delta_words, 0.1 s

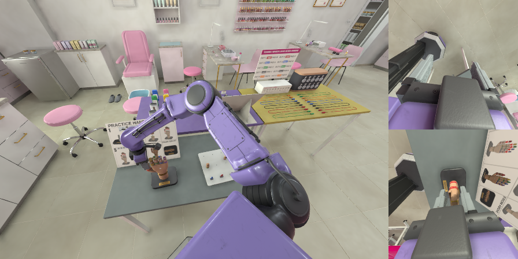R -250 607 355, 0 100 0, -32 0 95, 35. L -493 432 -190, 0 100 0, -75 0 66, 94. Head -42 45. Camera 801, 0 71 71, 100 0 0

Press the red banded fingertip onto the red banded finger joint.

R right 0 tipaway 0 L right 0 tipaway 0
